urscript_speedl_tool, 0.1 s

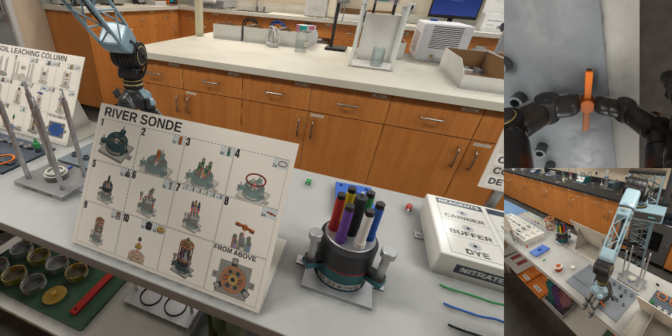R -365 460 943, 0 100 0, 55 0 83, 12, tips 0 -20 157, 30 95 176, 0 16 159, -30 95 176. Base. Camera 480, 3 51 86, 100 -6 0

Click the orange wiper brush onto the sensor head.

speedl(in_tool([-0.001, 0.002, -0.005, 0.00, 0.00, 0.00]), a=5)
rq_move(255)
set_thumb([0.000, 0.000, 0.000])
set_index([0.000, 0.000, 0.000])
set_middle([0.000, 0.000, 0.000])
set_ring([0.000, 0.000, 0.000])
set_base([0.000, 0.000, 0.00])
